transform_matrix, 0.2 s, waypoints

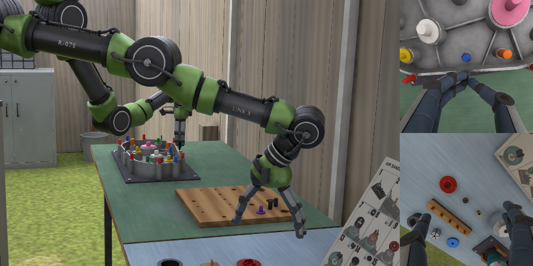R 707 -236 134, 0 -1 -100, 94 -34 0, 126, tips 0 -75 146, 12 74 147, -12 74 147. L 381 705 97, -1 -8 -100, -5 100 -8, 1, tips 0 10 145, 12 -7 147, -12 -7 146. Base. Camera 668 -1392 567, -10 97 -20, 99 11 3
right matrix: 0.339 0.941 -0.003 0.707 0.941 -0.339 -0.007 -0.236 -0.007 0.000 -1.000 0.134; gripper: 0.126; thumb: 0.000 -0.075 0.146; index: 0.012 0.074 0.147; middle: -0.012 0.074 0.147
left matrix: -0.999 -0.054 -0.009 0.381 -0.053 0.995 -0.081 0.705 0.013 -0.080 -0.997 0.097; gripper: 0.001; thumb: 0.000 0.010 0.145; index: 0.012 -0.007 0.147; middle: -0.012 -0.007 0.146
base: 0.000 0.000 0.000

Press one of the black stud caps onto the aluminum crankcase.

right matrix: 0.339 0.941 -0.003 0.707 0.941 -0.339 -0.006 -0.236 -0.007 -0.001 -1.000 0.134
left matrix: -0.999 -0.054 -0.008 0.380 -0.053 0.995 -0.080 0.706 0.012 -0.080 -0.997 0.092; gripper: 0.000; thumb: 0.000 0.008 0.144; index: 0.012 -0.003 0.145; middle: -0.012 -0.006 0.146
